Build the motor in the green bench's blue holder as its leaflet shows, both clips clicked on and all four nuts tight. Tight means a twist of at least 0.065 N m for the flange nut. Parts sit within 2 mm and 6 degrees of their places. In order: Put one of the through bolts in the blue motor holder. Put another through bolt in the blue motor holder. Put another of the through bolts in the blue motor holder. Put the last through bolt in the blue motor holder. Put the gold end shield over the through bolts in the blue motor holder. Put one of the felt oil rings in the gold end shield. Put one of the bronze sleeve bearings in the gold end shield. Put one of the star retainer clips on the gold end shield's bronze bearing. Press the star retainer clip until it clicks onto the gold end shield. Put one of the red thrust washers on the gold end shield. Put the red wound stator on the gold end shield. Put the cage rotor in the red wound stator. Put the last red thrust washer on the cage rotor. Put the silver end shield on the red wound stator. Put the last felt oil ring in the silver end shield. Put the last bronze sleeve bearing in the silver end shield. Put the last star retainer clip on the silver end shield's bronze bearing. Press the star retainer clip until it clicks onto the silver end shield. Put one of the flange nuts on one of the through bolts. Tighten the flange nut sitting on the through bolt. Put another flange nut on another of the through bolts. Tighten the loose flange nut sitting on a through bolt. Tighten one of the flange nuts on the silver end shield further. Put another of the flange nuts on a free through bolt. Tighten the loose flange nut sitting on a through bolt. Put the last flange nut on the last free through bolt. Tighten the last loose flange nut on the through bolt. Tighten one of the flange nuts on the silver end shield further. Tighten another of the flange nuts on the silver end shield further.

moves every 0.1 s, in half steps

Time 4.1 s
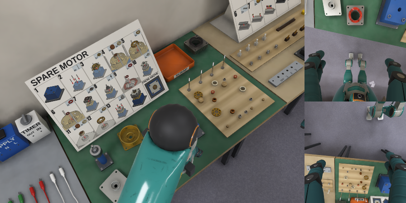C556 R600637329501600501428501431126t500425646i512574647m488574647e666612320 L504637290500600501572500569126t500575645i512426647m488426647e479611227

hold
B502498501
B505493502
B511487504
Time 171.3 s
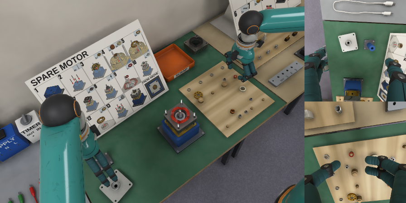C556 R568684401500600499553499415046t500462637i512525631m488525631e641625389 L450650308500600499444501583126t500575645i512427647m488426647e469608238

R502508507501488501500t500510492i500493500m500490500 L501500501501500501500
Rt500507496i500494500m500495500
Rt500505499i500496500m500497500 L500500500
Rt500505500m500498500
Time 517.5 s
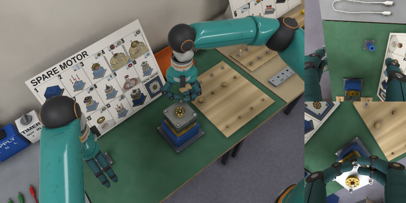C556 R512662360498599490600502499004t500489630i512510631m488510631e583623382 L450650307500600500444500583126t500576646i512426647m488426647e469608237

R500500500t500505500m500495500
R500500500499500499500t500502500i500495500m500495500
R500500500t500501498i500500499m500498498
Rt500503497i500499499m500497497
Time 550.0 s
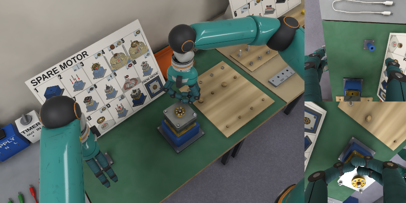C556 R512662360498599490593498463000t500491629i512501627m488510632e583622382 L450650308500600500444500583126t500576646i512426647m488426647e469609237

R504500498498564493500t500507496m500491495
R503500500500540494500t500502499i500499500m500497499
R500500500501514499500t500499500i500501500m500501500e501494501
Rt500497500i500502500m500502500
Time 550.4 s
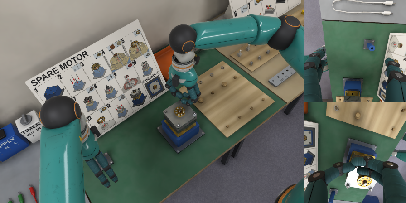C556 R513662360498599490581495442000t500491629i512502627m488510632e584622382 L450651307500600500444500583126t500576646i512426647m488426647e469609237

Rt500496500i500504500m500504500
Rt500497500i500507501m500502499
Ri500507502
Ri500506502m500499499
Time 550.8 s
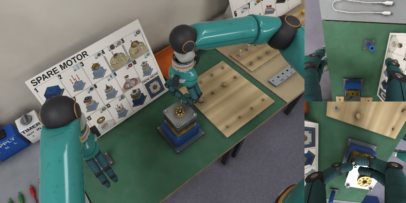C556 R513662360498599490581496442006t500487629i512508629m488512631e584622382 L450650307500600500444500583126t500576646i512426647m488426647e469609237

Ri500504502
hold
hold
R501500499499504499500
R500500497499508499500t500504500i500497501m500495500
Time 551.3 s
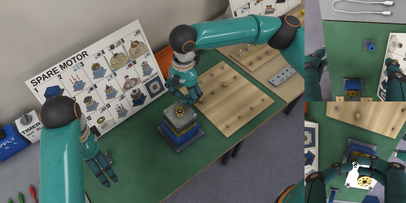C556 R513662360499599490581495441007t500487629i512511630m488512631e584622382 L450650307500600500444500583126t500576646i512426647m488426647e469609237

R500500497500506500500t500505500i500496501
Rt500505500i500495500m500495500
Rt500499500i500495500m500499500
Rt500502497i500498498m500496497
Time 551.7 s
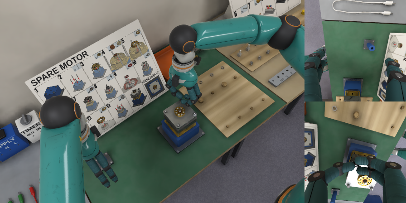C556 R513662359498599490579495439001t500490630i512506631m488509632e584622382 L450650307500600500444500583126t500576646i512426647m488426647e469609237

Rt500506495i500497497m500493495
R500502500500506500500t500510494i500496496m500492495
R501500499500530497500t500509494
R501500499498556493500t500509494i500497498m500490494
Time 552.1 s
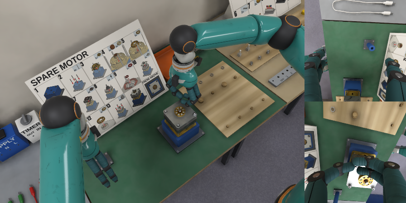C556 R513662359498599490573494432000t500491629i512503627m488510631e584621382 L450650307500600500444500583126t500576646i512426647m488426647e469609237

R503500497498568493500t500509494m500489494e504488498
R503500497498564493500t500507496i500499500m500492496
R501500499498540496500t500502499m500497499
Rt500499500i500501500m500501500
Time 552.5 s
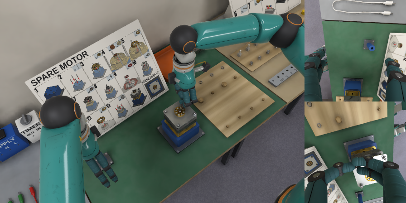C556 R513662359498599489538491408000t500491629i512502627m488510632e585620382 L450650307500600500444500583126t500576646i512426647m488426647e469609237

Rt500497500i500503500m500502500
Rt500496500i500504500m500503500
Rt500498500i500505501
Rt500499500i500505502m500501499
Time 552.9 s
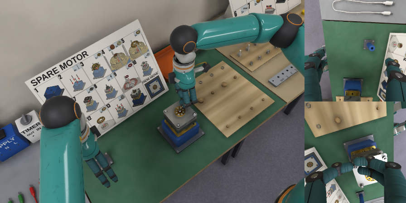C556 R513662359498599489537491408004t500487629i512505627m488512632e585620382 L450650307500600500444500583126t500576646i512426647m488426647e469609237

Ri500505502
Ri500504502
Ri500503502
hold
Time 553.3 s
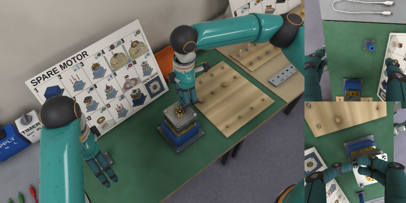C556 R513662359498599489537491408007t500487629i512511630m488512631e585620382 L450650307500600500444500583126t500576646i512426647m488426647e469609237

hold
R499500501502464504500
R499500501503428508500
R497500503503414508500e496508499
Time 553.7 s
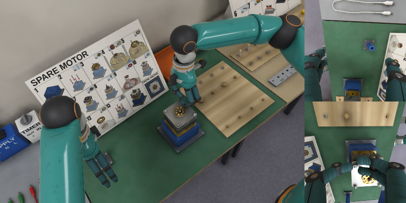C556 R513662359498599490567494426007t500487629i512511630m488512631e584621383 L450650308500600500444500583126t500576646i512426647m488426647e469609237

R497500503502414507500
R496500502500414508500
R496500502502420510500t500504500i500496500m500496500e497506500
R497500503502450507500t500505500m500495500
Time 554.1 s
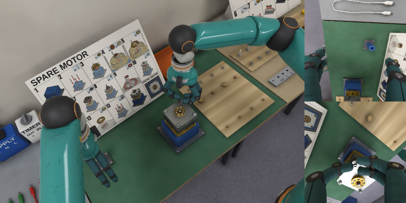C556 R512662360498599490597500476003t500489629i512509630m488510631e583623382 L450650308500600500444500583126t500576646i512426647m488426647e469609237

R501500501501482501500t500505500i500495500m500495500
Rt500499500i500498500m500499500
R500502500500500500500t500503497i500499499m500497497
Rt500507495i500497497m500494496
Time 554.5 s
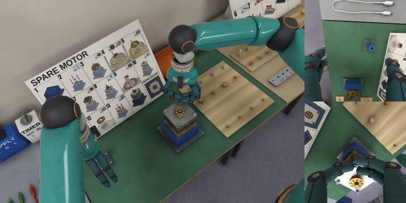C556 R512662360498599490598500479001t500490629i512506630m488509631e583623382 L450650307500600500444500583126t500576646i512426647m488426647e469609237

R500500500500504500500t500509493i500495496m500492495
R503500500500528497500t500509494
R504500498500556494500t500509494i500496499m500491495
R504500498498568493500m500490495e504490501
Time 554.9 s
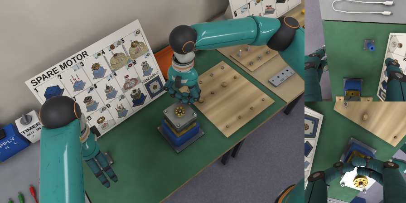C556 R512662360498600490588497453000t500491629i512502627m488510631e584623382 L450650307500600500444500583126t500576646i512426647m488426647e469609237

R503500497498570493500
R503500497498570493500t500510494
R503500497498564493500t500507496m500492496
R503500497498540496500t500502499m500497499e501492499
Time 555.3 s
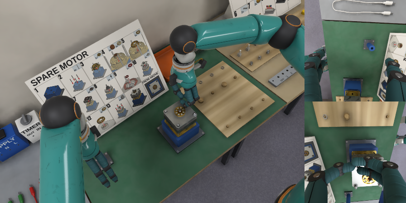C556 R513662359498599490557493418000t500491630i512501627m488510631e584621382 L450651308500600500444500583126t500576646i512426647m488426647e469609237

Rt500499500i500501500m500501500
R501500499500502500500t500497500i500502500m500502500
Rt500496500i500504500m500504500
Rm500502500
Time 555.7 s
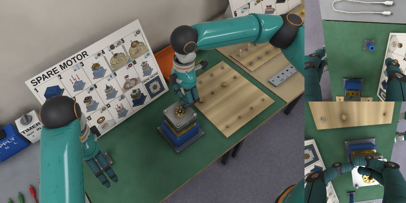C556 R513662359498599490554492416003t500488630i512504627m488512631e585620382 L450650307500600500444500583126t500576646i512426647m488426647e469609237

Rt500499500i500506501
Ri500506502
hold
Ri500503502m500499499
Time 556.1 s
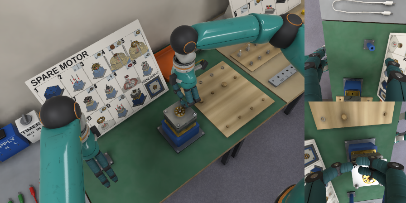C556 R513662359498599490554493416006t500487630i512510629m488512631e585620382 L450650307500600500444500583126t500576646i512426647m488426647e469609237

Ri500502502
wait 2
R499500501502460504500i500501500
R496500502502420507500
R495500503502404510500e493508499
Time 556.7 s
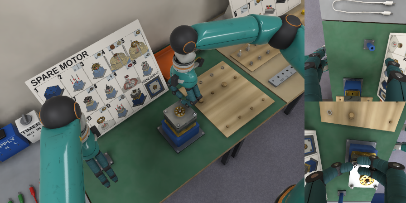C556 R513662359498599490576495436007t500487630i512511631m488512631e584622382 L450650307500600500444500583126t500576646i512426647m488426647e469609237

R495500503502402510500
R497500503502402510500
R496500502500410508500t500504500i500496500m500496500e496508499
R496500502500444506500t500505500i500495500m500495500
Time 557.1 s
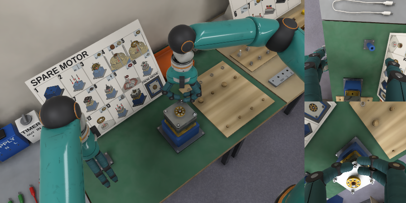C556 R512662360498599490600502501006t500488630i512511631m488511631e583623382 L450650307500600500444500583126t500576646i512426647m488426647e469609237

Rt500505500i500495500m500495500
Rt500499500i500495500m500499500
R501500499500500500500t500503497i500499498m500497497
Rt500506495i500497497m500494496
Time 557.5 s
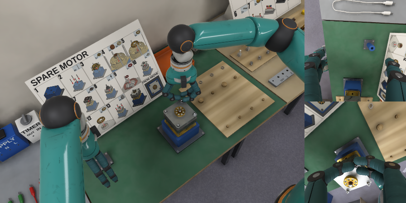C556 R512662360498599490599503510000t500490630i512505630m488509631e583623382 L450650308500600500444500583126t500576646i512426647m488426647e469609237

R500500500500504500500t500510493i500496496m500492495
R503500500500528497500t500509494
R503500500500556494500t500510494i500497499m500491495
R504500498498568493500m500490495
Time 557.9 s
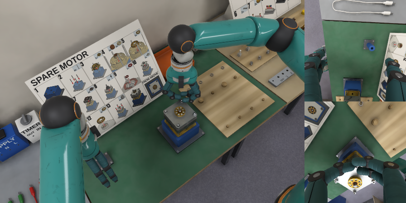C556 R512662360498599490598500482000t500491630i512502627m488510631e583623382 L450650308500600500444500583126t500576646i512426647m488426647e469609237

R504500498498570493500i500498500e506486503
R504500498498570493500
R504500498500564494500t500507496m500492496
R504500498500540494500t500502499i500500499m500497499
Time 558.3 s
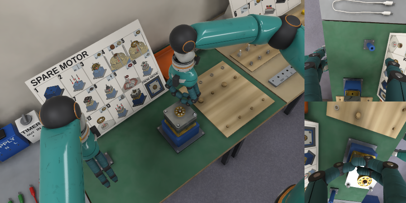C556 R512662360498599490579496439000t500491630i512501627m488510632e584621382 L450650307500600500444500583126t500576646i512426647m488426647e469609237

R501500499500514497500t500499500i500501500m500501500
Rt500498500i500503500m500502500
Rt500496499i500504500m500504499
Rt500497500m500502500
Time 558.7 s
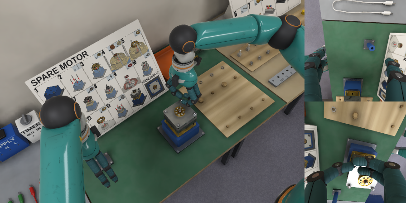C556 R513662360498599490577495437003t500488630i512504627m488512631e584621382 L450650307500600500444500583126t500576646i512426647m488426647e469609237

Rt500498500i500505502
Ri500505503m500499500
Ri500505503
hold
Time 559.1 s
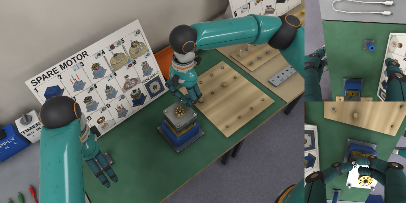C556 R513662360498599490577495437006t500487630i512510630m488512631e584621382 L450650307500600500444500583126t500576646i512426647m488426647e469609237

Ri500502501
hold
Ri500501500
hold
R500500500500490503500
R500500500500482503500t500505499i500496500m500495499
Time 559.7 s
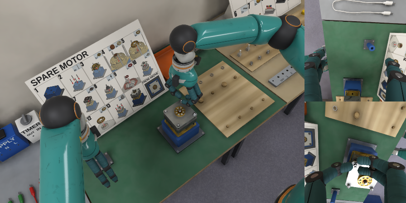C556 R513662360498599490581496441007t500487630i512511630m488512631e584621382 L450650307500600500444500583126t500576646i512426647m488426647e469609237

R500500500500486500500i500495500m500494499
Rt500505500i500495500
Rt500500499i500500499m500499500
Rt500503497i500499498m500497497
Rt500507495i500496497m500494496
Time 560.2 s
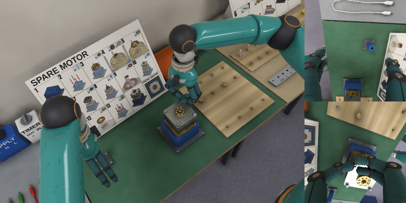C556 R513662360499599490583495444001t500490630i512507630m488509631e584622382 L450650308500600500444500583126t500576646i512426647m488426647e469609237

R500500500500506500500t500509494i500494497m500492495
R501500499500532497500
R503500497500562494500t500509494m500490495
R504500496498576493500i500498499e506488500
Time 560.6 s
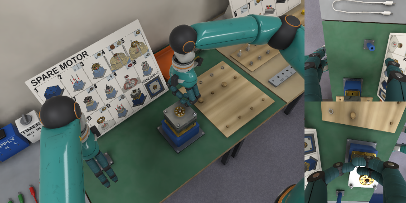C556 R513662359498599490567494426000t500490629i512502627m488510631e584621382 L450650308500600500444500583126t500576646i512426647m488426647e469609237

R503500497498574493500t500507496i500499500m500492496
R503500497498546496500t500502499m500497499
R501500499500516497500t500499500i500501500m500500499
Rt500498500i500503500m500502499
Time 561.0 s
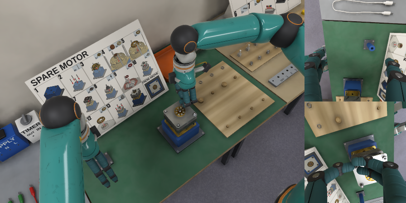C556 R513662359498599490537491408000t500490630i512501627m488510632e585620382 L450651307500600500444500583126t500576646i512426647m488426647e469608237

R500500500500500500500t500497499i500504500m500503499
R500500500t500498500i500505501m500502500
Ri500506502
Ri500505502
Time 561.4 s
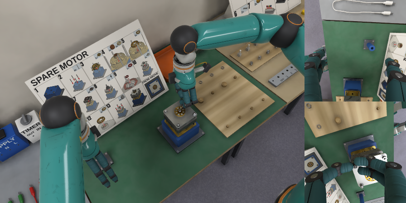C556 R513662359498599490537491408004t500487629i512507628m488512631e585620382 L450650308500600500444500583126t500576646i512426647m488426647e469608237

Ri500504502
Ri500503502
hold
hold
R499500501500464503500
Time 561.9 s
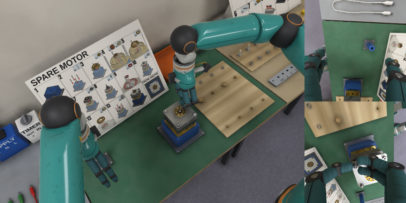C556 R513662359498599490537491408007t500487630i512511630m488512631e585620382 L450650307500600500444500583126t500576646i512426647m488426647e469608237

R496500502502428507500
R496502502502414510500e494508500
R496500502502414510500
R497500503502414510500
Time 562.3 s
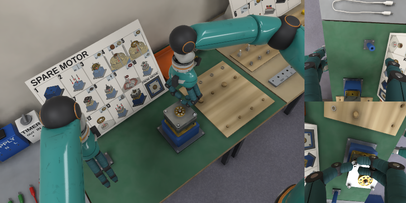C556 R512662359498599490583496444007t500487630i512511630m488512631e584622382 L450651307500600500444500583126t500576646i512426647m488426647e469609237

R497500503500414508500e496502499
R497502503502414507500
R496500502503418508500t500505500i500496500m500496500
R497500500500448506500i500495500m500495500
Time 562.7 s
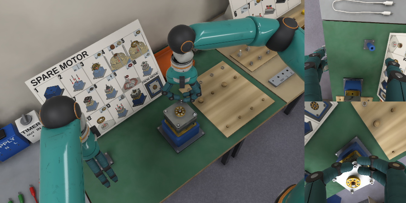C556 R512662360498599490600502504005t500488630i512510630m488511631e583623382 L450650307500600500444500583126t500576646i512426647m488426647e469609237

R500500500500482503500t500505500i500495500m500495500
R500500500t500499500i500496500m500495500
Rt500503497i500499499m500497498
Rt500507494i500497497m500494495
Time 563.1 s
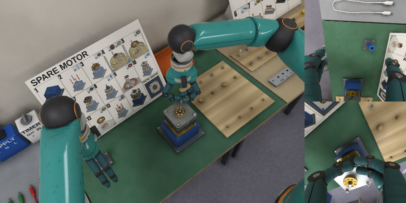C556 R512662360498599490599503512000t500489630i512505630m488508632e583624382 L450650307500600500444500583126t500576646i512426647m488426647e469609237

R500500500500504500500t500510493i500495496m500493494
R503500500500528497500
R504500501498556493500t500510494m500491495
R506500500498568493500m500490495e506490503
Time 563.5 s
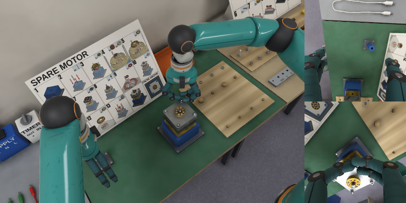C556 R512662360498599490600501491000t500491630i512501627m488510631e583624382 L450650307500600500444500583126t500576646i512426647m488426647e469609237

R506500500498570493500
R506500500498570493500m500489494
R506500500498566493500t500507495m500492495
R506500500500542494500t500502499m500497499
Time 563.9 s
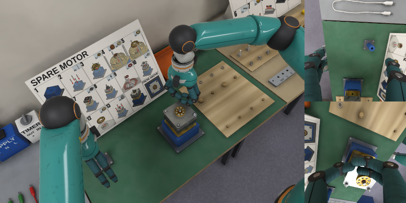C556 R512662359498599489583496444000t500491630i512501627m488509632e584622382 L450650307500600500444500583126t500576646i512426647m488426647e469609237

Rt500499500i500501500m500501500
Rt500497500i500502500m500503500
Rt500496500i500504500m500505500
Rt500497500i500506501m500503500
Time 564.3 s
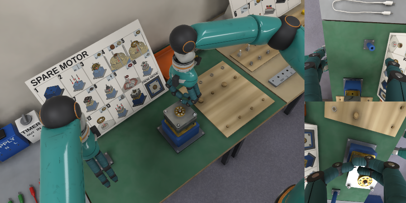C556 R513662360498599490578495438002t500488630i512503627m488512632e584622382 L450650308500600500444500583126t500576646i512426647m488426647e469609237

Ri500506502m500500499
Ri500506502
Ri500504502
Rt500501500i500503502
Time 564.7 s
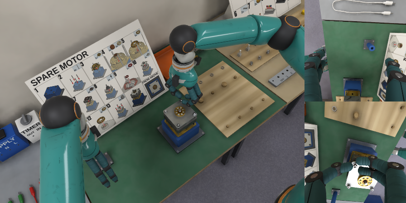C556 R513662360498599490579495438007t500487630i512510629m488512631e584622382 L450650307500600500444500583126t500576646i512426647m488426647e469609237

hold
hold
R497500500502460504500e499498499
R496500502500418508500
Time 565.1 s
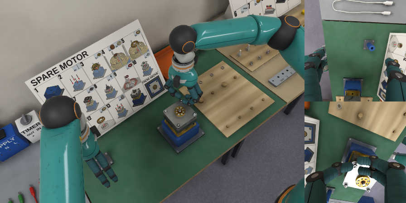C556 R512662360498599490590497456006t500488630i512511630m488512631e584622382 L450650307500600500444500583126t500576646i512426647m488426647e469609237

R495500503502402510500
R495500503502408510500
R497500500500442506500
R499500499500478503500
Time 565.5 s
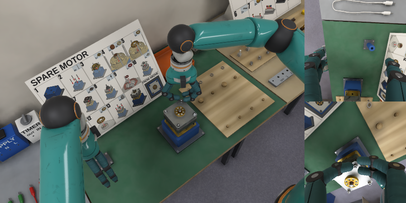C556 R511662360498599489600502508006t500488630i512511630m488512631e582624382 L450650307500600500444500583126t500576646i512426647m488426647e469609237

R500500500e503490500
Re503490500
hold
hold
